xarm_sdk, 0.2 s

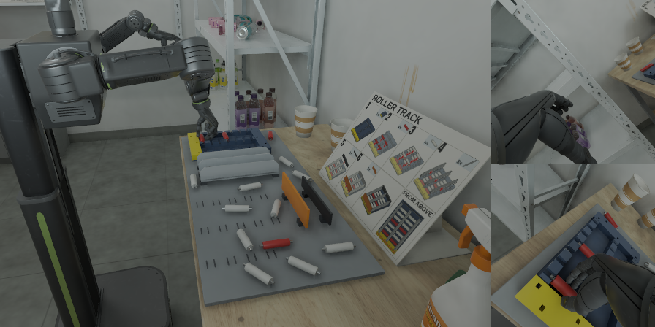R 430 81 42, -42 1 -91, 91 -3 -42, 20, tips 12 22 105, 20 55 105, 5 54 106, -8 36 47, -18 35 43. L 389 441 280, 31 0 -95, -95 0 -31, 81, tips 13 10 103, 18 -89 104, 3 -90 105, -11 -90 102, -24 -88 86. Base. Camera 252 -1100 541, 25 85 -46, 96 -28 0
right.set_servo_cartesian([430.0, 81.3, 42.0, -155.1, 0.1, 87.8])
right.set_gripper_position(208)
right.move_thumb(12.3, 22.3, 104.6)
right.move_index(19.9, 54.9, 105.3)
right.move_middle(5.2, 54.3, 105.6)
right.move_ring(-8.5, 35.9, 47.3)
right.move_little(-18.0, 34.9, 42.7)
left.set_servo_cartesian([389.4, 441.2, 280.0, -161.9, 0.1, -89.9])
left.set_gripper_position(850)
left.move_thumb(12.7, 10.3, 103.3)
left.move_index(17.7, -89.0, 104.3)
left.move_middle(3.3, -89.5, 105.2)
left.move_ring(-10.6, -90.1, 102.1)
left.move_little(-23.7, -87.9, 85.7)
base.move(0.0, 0.0, 0.0)

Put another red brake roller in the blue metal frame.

right.set_servo_cartesian([429.6, 80.7, 43.3, -155.1, 0.1, 87.8])
right.set_gripper_position(351)
right.move_thumb(12.3, 16.2, 104.6)
right.move_index(19.9, 62.0, 105.4)
right.move_middle(5.2, 62.5, 105.6)
right.move_ring(-8.5, 33.9, 52.3)
right.move_little(-18.0, 33.9, 44.7)
left.set_servo_cartesian([389.4, 441.4, 280.0, -161.9, 0.1, -89.9])
left.move_thumb(12.6, 10.3, 103.3)
